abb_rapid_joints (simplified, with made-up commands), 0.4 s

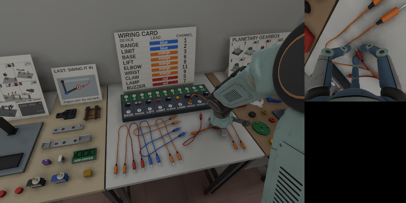R joints 15 14 122 -42 27 -82, 392 -201 21, 11 -40 -91, -24 88 -41, 28, tips 0 -21 146, 20 12 147, -20 12 147. Torso joints 146. Base. Camera 63 194 598, 68 -13 -72, -19 -98 0
MoveAbsJ [14.8,13.5,121.8,-42.5,27.3,-82.4], v10, fine, tool0;
g_MoveTo 28.4;
Set_thumb [0.0,-20.9,146.4];
Set_index [19.8,11.6,147.1];
Set_middle [-19.6,11.7,146.9];
Set_torso [146.4];
Set_base [0.0,0.0,0.0];

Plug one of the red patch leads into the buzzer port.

MoveAbsJ [2.9,13.4,125.9,-66.4,40.1,-47.6], v300, fine, tool0;
g_MoveTo 26.4;
Set_thumb [0.0,-21.0,146.4];
Set_index [18.7,10.5,146.6];
Set_middle [-18.4,10.6,146.6];
